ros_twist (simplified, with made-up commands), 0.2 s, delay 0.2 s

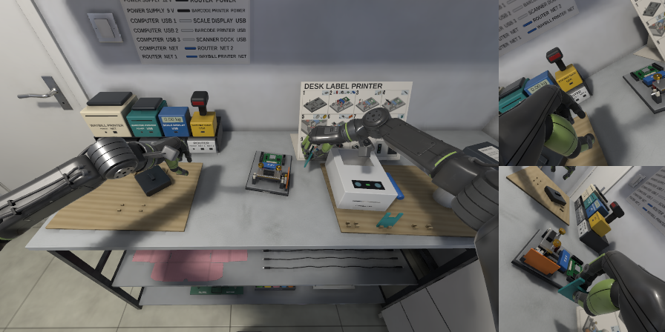R 641 -209 924, 21 20 -96, 30 92 25, 0, tips 15 39 124, 24 53 125, 8 54 125, -10 42 56, -22 42 51. L 538 182 974, 23 -26 -94, -96 8 -26, 17, tips 15 -24 124, 15 -69 126, 6 -44 74, -10 -41 66, -21 -39 60. Base. Head 0 43. Camera 102 -1 1382, 73 0 -69, 0 -100 0

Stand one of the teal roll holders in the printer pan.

right_twist: {linear: {x: 0.010, y: 0.003, z: -0.004}, angular: {x: 0.00, y: 0.00, z: 0.00}}
right_gripper: {position: 0.000}
right_thumb: {thumb_x: 0.000, thumb_y: 0.000, thumb_z: 0.000}
right_index: {index_x: 0.000, index_y: 0.000, index_z: 0.000}
right_middle: {middle_x: 0.000, middle_y: 0.000, middle_z: 0.000}
right_ring: {ring_x: 0.000, ring_y: 0.000, ring_z: 0.000}
right_little: {little_x: 0.000, little_y: 0.000, little_z: 0.000}
left_twist: {linear: {x: 0.009, y: 0.002, z: -0.005}, angular: {x: 0.00, y: 0.00, z: 0.00}}
left_gripper: {position: 0.017}
left_thumb: {thumb_x: 0.000, thumb_y: 0.000, thumb_z: 0.000}
left_index: {index_x: 0.000, index_y: 0.000, index_z: 0.000}
left_middle: {middle_x: 0.000, middle_y: 0.000, middle_z: 0.000}
left_ring: {ring_x: 0.000, ring_y: 0.000, ring_z: 0.000}
left_little: {little_x: 0.000, little_y: 0.000, little_z: 0.000}
cmd_vel: {linear: {x: 0.099, y: -0.007}, angular: {z: 0.46}}
head: {pan: 0.00, tilt: 0.00}
